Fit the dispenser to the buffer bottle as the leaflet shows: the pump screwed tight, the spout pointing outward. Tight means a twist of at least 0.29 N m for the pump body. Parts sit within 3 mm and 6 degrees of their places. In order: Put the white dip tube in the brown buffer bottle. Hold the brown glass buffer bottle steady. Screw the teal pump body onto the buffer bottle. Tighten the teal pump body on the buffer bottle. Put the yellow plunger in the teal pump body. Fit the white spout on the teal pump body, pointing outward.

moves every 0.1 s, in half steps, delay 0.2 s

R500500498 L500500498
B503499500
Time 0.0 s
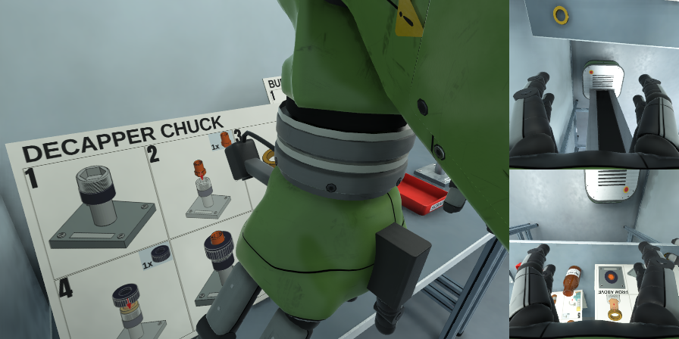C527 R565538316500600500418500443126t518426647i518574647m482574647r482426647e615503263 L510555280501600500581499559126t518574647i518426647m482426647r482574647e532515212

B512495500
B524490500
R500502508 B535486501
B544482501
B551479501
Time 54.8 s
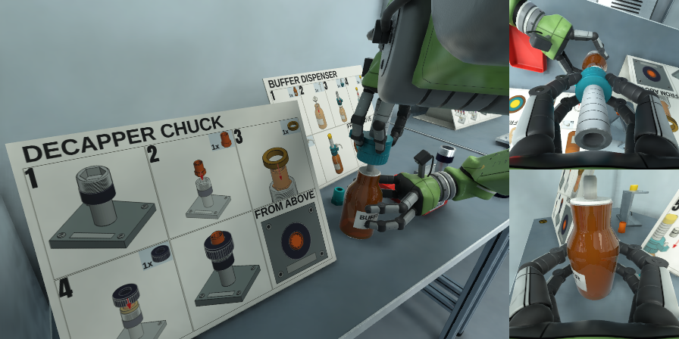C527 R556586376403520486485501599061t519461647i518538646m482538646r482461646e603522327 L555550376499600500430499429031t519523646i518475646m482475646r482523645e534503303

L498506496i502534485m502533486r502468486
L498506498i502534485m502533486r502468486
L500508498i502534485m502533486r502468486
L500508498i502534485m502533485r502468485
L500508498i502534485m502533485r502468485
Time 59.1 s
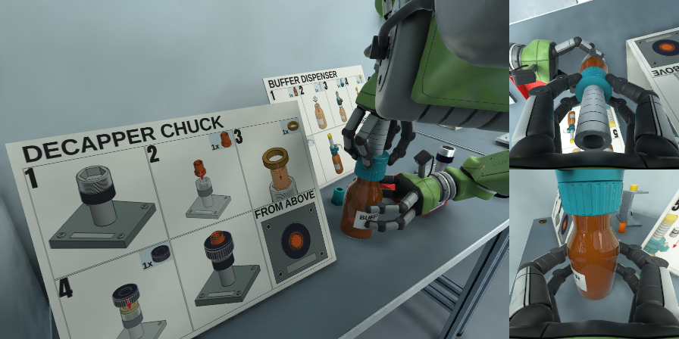C527 R556586375403520486486501599061t518461646i518538646m482538646r482461646e603522327 L555558376499600501405499470031t519523646i518476645m482475645r482523645e533505301

L498504496500536500500i503533485m503533485r503468485
L498502496500536500500i503533485m503533485r503468485
L498502496500536500500i503533485m503533485r503468485
L498504496502536500500i503533485m503533485r503468485
L500504496502536500500i503533485m503533485r503468485
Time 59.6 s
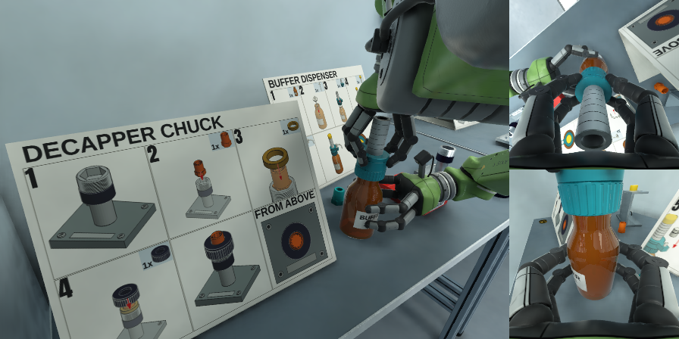C527 R556586375403520486486501599061t518461646i518538646m482538646r482461646e603522327 L555558376499600500400499502031t519523646i518476645m482475645r482523645e533504302

L500504496500538500500i503533485m503533485r503468485
L500504496500536500500i503533486m503533486r503468485
L498502496500536500500i503533486m503533486r503468485
L498502496500536500500i503533485m503533485r503468485
L498504496500536498500i503533485m503533485r503468485
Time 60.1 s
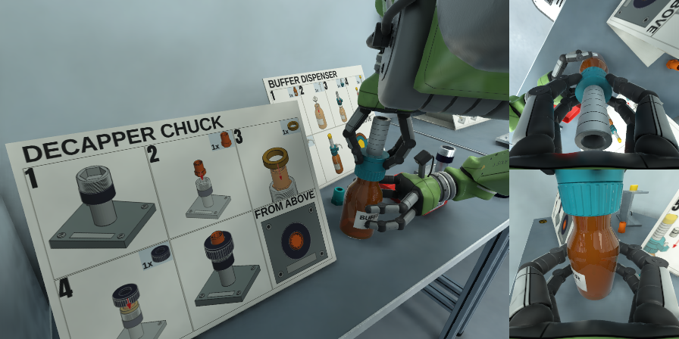C527 R556586375403520486486501599061t518461646i518538646m482538646r482461646e603522327 L556559376499600501406499534031t519523646i518476645m482475645r482523645e533503301

L498504496500536498500i503533485m503533485r503468485
L498504494500536500500i503533485m503533485r503468485
L500504494500536500500i503533485m503533485r503468485
L500504496500530500500i503533486m503533486r503468485
Li503533486m503533486r503468485
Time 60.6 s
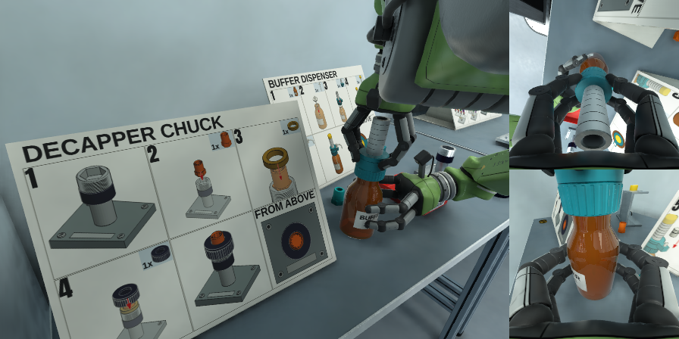C527 R556586375403520486486501599061t518461646i518538646m482538646r482461646e603522327 L556559376500600501424499565031t519523646i518476645m482475645r482523645e533502301

Li503533486m503533486r503468485
Li503533486m503533486r503468485
Li503533486m503533486r503468485
L498502496500508500500i503533486m503533486r503468485
L498502496500522500500i503533486m503533486r503468485
L500502496500532498500i503533486m503533486r503468485
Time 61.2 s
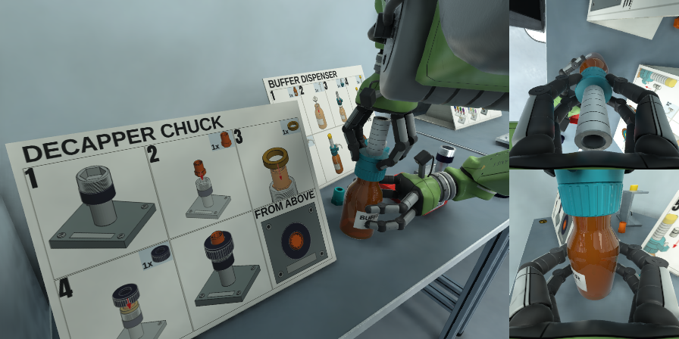C527 R556586375403520486486501599061t519461646i518538646m482538646r482461646e603522327 L556559376499600501430499571031t519523646i518476645m482475645r482523645e533501301

L500502496500534498500i503533486m503533486r503468485
L498502494500536500500i503533486m503533486r503468485
L498504494500536500500i503533486m503533486r503468485
L500504496500536500500i503533486m503533486r503468485
L500502496500536500500i503533486m503533486r503468485
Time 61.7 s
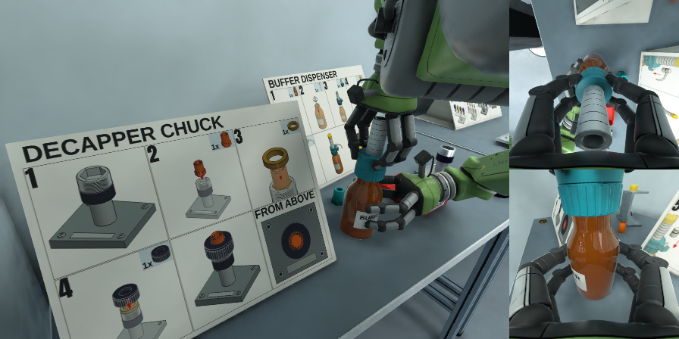C527 R556586375403520486485501599061t518461647i518538646m482538646r482461646e603522327 L556559375500600501452499588031t519523646i518476645m482475645r482523645e533501301

L498502496500536500500i503533486m503533486r503468485
L498502496498536498500i503533486m503533486r503468485
L498502496498536498500i503533486m503533486r503468485
L498504496500536500500i503533486m503533486r503468485
L500504494500536500500i503533486m503533486r503468485
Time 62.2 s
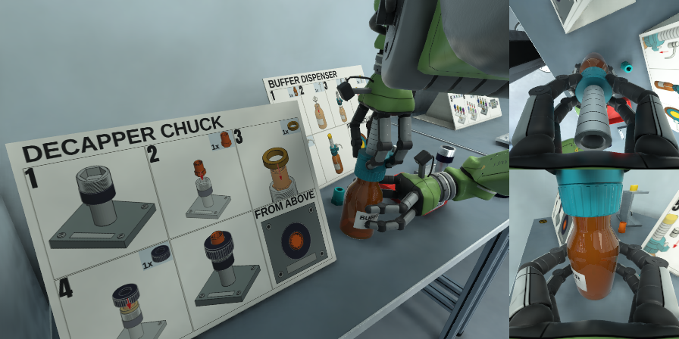C527 R556586375403520486486501599061t518461646i518538646m482538646r482461646e603522327 L556559375501600501483499598031t519523646i518476645m482475645r482523645e533500301

L500502494500536500500i503533486m503533486r503468485
L498502496500536500500i503533486m503533486r503468485
L498502496498536500500i503533486m503533486r503468485
L498504496498536500500i503533486m503533486r503468485
L498504496500536500500i503533486m503533486r503468485
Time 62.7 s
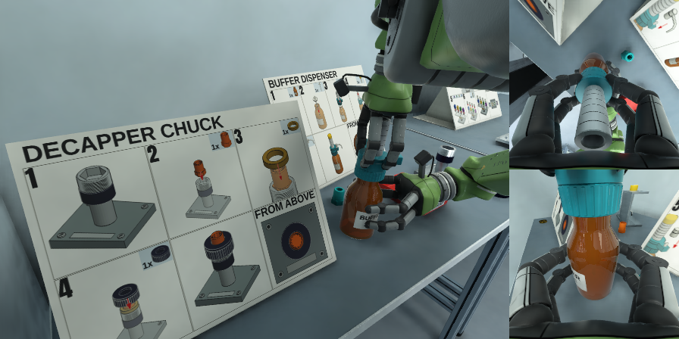C527 R556586375403520486486501599061t519461647i518538646m482538646r482461646e603522327 L556559375500600501515499599031t519523646i518476645m482476645r482523645e533499301

L498502494500536500500i503533486m503533486r503468485
L498502494498536500500i503533486m503533486r503468485
L498502496498534500500i504533486m503533486r503468485
L498502496498536500500i504533486m503533486r503468485
L498504496500536500500i504533486m504533486r503468485
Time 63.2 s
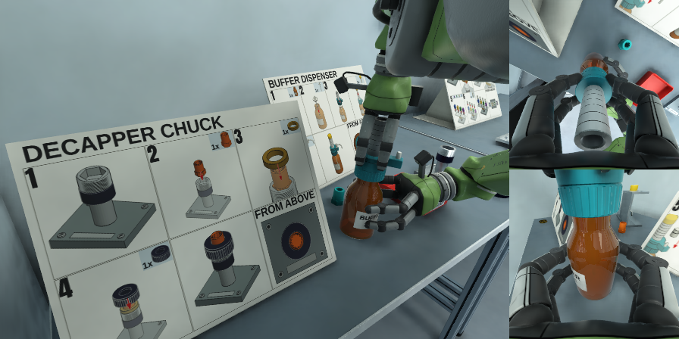C527 R556586375403520486485501599061t519461647i518538646m482538646r482461646e603522327 L556559375501600501546499589031t519523646i518476645m482476645r482523645e533497301

L498502496500536500500i504533486m504533486r503468485
L498502494498536500500i504533486m504533486r503468485
L498504496498536500500i504533486m504533486r503468485
L498504496498536500500i504533486m504533486r504468485
L498502496498534500500i504533486m504533486r504468485
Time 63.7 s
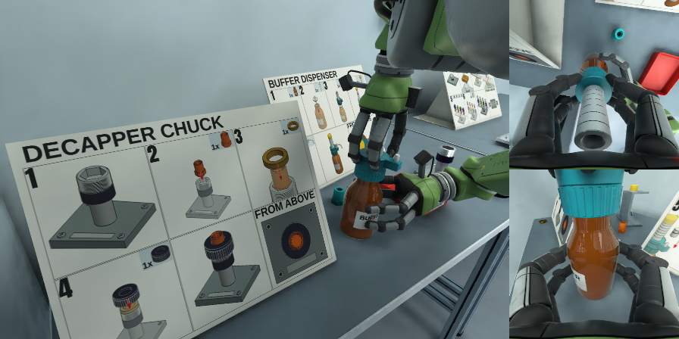C527 R556586375403520486485501599061t519461646i518538646m482538646r482461646e603522327 L556559374501600501575499567031t519523646i518476645m482476645r482523645e533496301

L498502496500536500500i504533486m504533486r504468485
L498502496500536500500i504533486m504533486r504468485
L498502496500536500500i504533486m504533486r504468485
L498502496498536500500i504533486m504533486r504468485
L498504496498536500500i504533486m504533486r504468485
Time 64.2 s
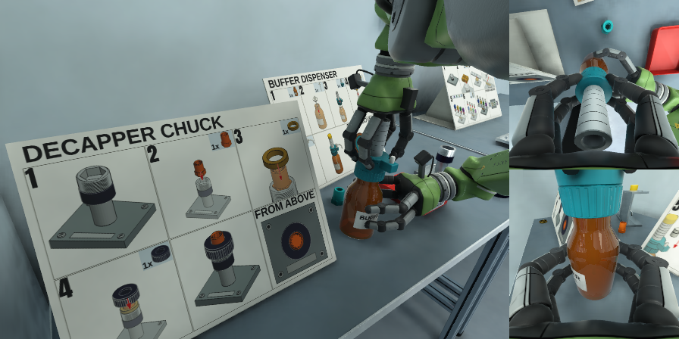C527 R556586375403520486485501599061t519461646i518538646m482538646r482461646e603522327 L556559374501600500591499542031t519523646i518476645m482476645r482523645e533495301

L498502496500536500500i504533486m504533486r504468485
L498502496500536500500i504533486m504533486r504468485
L498504496498536500500i504533486m504533486r504468485
L498502496498536500500i504533486m504533486r504468485
L498502496500536500500i504533486m504533486r504468485
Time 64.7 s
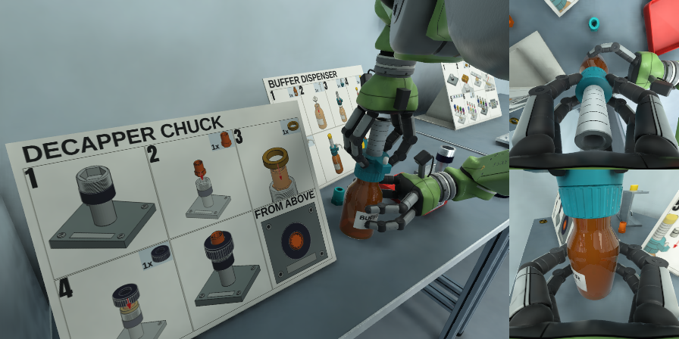C527 R556586375403520486485501599061t519461646i518538646m482538646r482461646e603522327 L556559374501600500600499507031t519523646i518476645m482476645r482523645e533493301

L498502496500534500500i504533486m504533485r504468484
L498502496500534502500i504533486m504533486r504468485
L498504496500536502500i504533486m504533486r504468485
L498502496498536500500i504533486m504533486r504468485
L496502496498536500500i504533486m504533485r504468485
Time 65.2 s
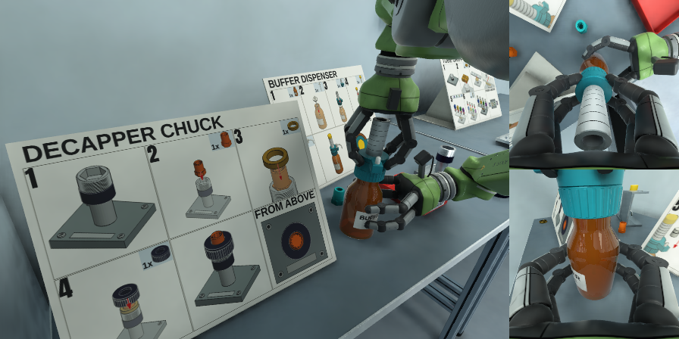C527 R556586375403520486485501599061t519461646i518538646m482538646r482461646e603522327 L555559374501600500598499479031t519523646i518476645m482476645r482523645e533493301

L498502496500536500500i504533486m504533485r504468485
L498504496500536500500i504533486m504533485r504468485
L498502496500536502500i504533486m504533486r504468485
L498502496500536502500i504533486m504533486r504468485
L498502496500536500500i504533486m504533485r504468485
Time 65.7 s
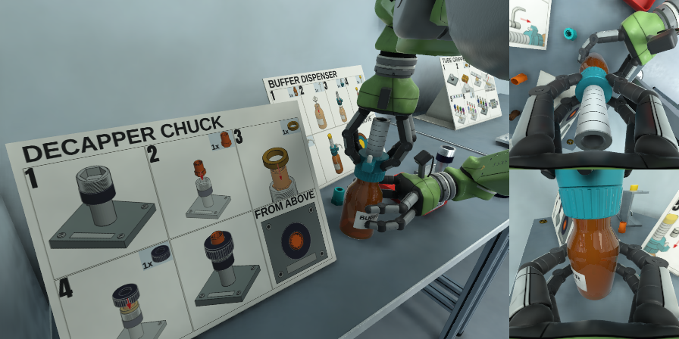C527 R556586375403520486485501599061t519461646i518538646m482538646r482461646e603522327 L555559374501600499586499448031t519523646i518476645m482476645r482523645e533491301

L496502496498530500500i504533486m504533485r504468485
Li504533486m504533485r504468485
Li504533486m504533485r504468485
Li504533486m504533485r504468485
Li504533486m504533485r504468485
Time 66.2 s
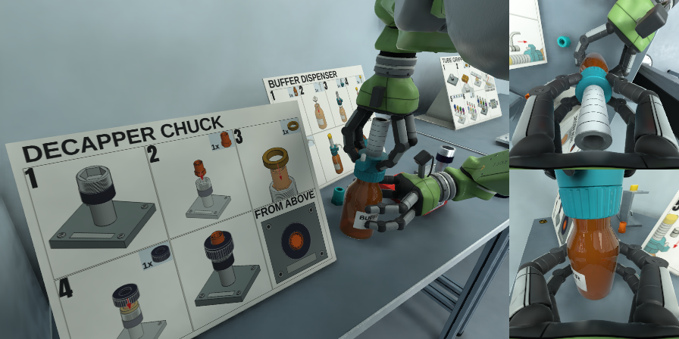C527 R556586375403520486485501599061t519461647i518538646m482538646r482461646e603522327 L555559374501600499571499430031t519523646i518476645m482476645r482523645e533490301

L500498498500500500500i504533486m504533485r504468485
Li504533486m504533485r504468485
Li504533486m504533485r504468485
Li504533486m504533485r504468485
Lt499485495i503522492m503523492r503478491
Lt500497499i501506499m501506499r501494499
Lt500501500i500499500m500499500r500501500
Lt500501500i500499500m500499500r500501500
Lt500501500i500499500m500499500r500501500
Lt500502500i500498500m500498500r500502500
Lt499508500i500493500m500493500r500507500
Lt499515500i500486500m500486500r500515500
Lt499515500i500485500m500486500r500514500
Lt500508500i500492500m500492500r500509500
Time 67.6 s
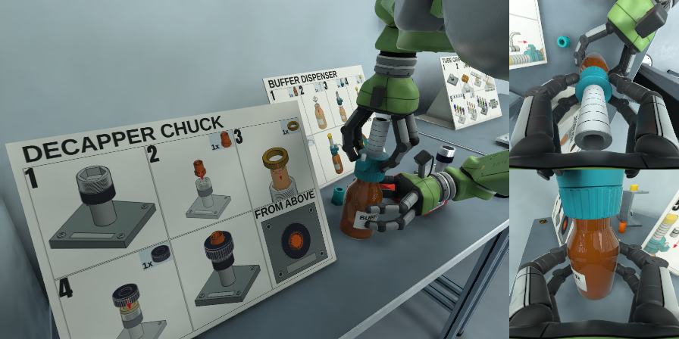C527 R556586375403520486485501599061t519461646i518538646m482538646r482461646e603522327 L555559374501600499571499430045t519530646i518469646m482469646r482530646e533490301

hold
L498500498
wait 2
L500488496
L500460496
L500442496500488502500e502490500
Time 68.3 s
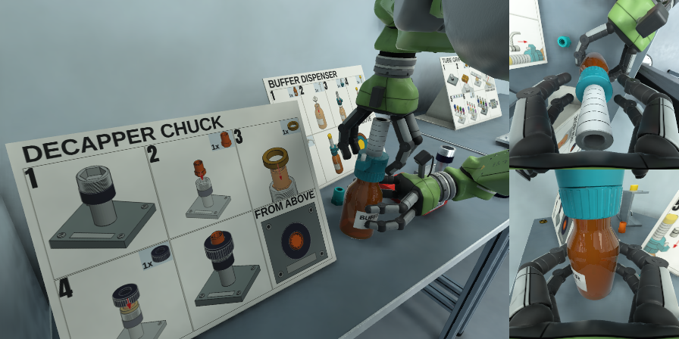C527 R556586375403520486485501599061t519461646i518538646m482538646r482461646e603522327 L555559374501600499571499430067t519541646i518458646m482459646r482541646e533490301

Ri501462488m501463489r501539486 L500458498500446502500
Ri501462488m501463489r501538486 L500484498500408500500
Ri501462489m501463489r501538487 L500498500500392500500
L500500498500390500500
L500498498500390500500
